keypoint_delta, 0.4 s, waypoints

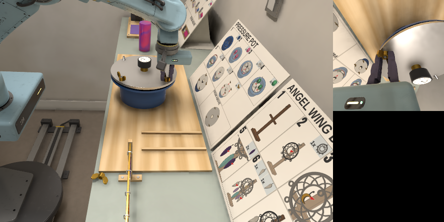R 28 413 725, 0 100 0, -100 0 -7, 13. Base. Camera 549, 5 60 79, 100 -8 0

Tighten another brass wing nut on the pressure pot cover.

R500499501486500493514500507 B500500500
